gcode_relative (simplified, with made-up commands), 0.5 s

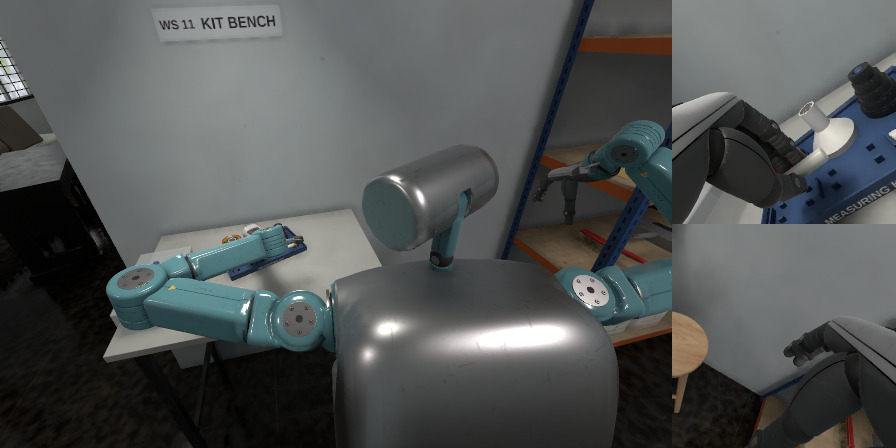R 414 -386 223, 0 0 -100, 100 0 0, 96, tips 15 -12 123, 21 106 124, 4 106 125. L 541 411 67, 35 24 -91, -73 -53 -42, 8, tips 15 -32 125, 24 -55 126, 7 -56 125. Base. Camera -212 187 616, 85 -3 -53, -6 -100 -4

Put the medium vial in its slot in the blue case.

T2 G91 G1 X-7.1 Y33.9 Z-15.0 A1.2 B-1.4 C-1.3 S0.0
